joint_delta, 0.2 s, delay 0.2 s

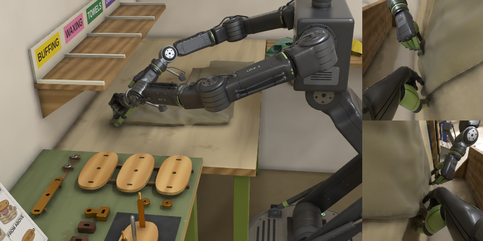R joints 69 24 -82 56 101 -27 -85, 697 -86 17, 65 0 -76, 7 100 6, 35, tips 15 13 124, 15 82 125, 6 43 74, -10 41 66, -21 39 60. L joints 70 19 -82 49 96 -26 -69, 718 87 18, 56 5 -82, -27 95 -13, 22, tips 15 -21 125, 15 -73 126, 6 -43 74, -10 -40 66, -22 -39 60. Torso joints 380. Base. Camera 172 1660 855, 17 -87 -46, -98 -17 -4

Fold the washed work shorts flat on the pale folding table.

R504495487499501508508492t500506500i500495500m500500500r500500500l500501499 L499498502496502498496492t501494500i500506500m500500500r500500500l500500500 B500500500
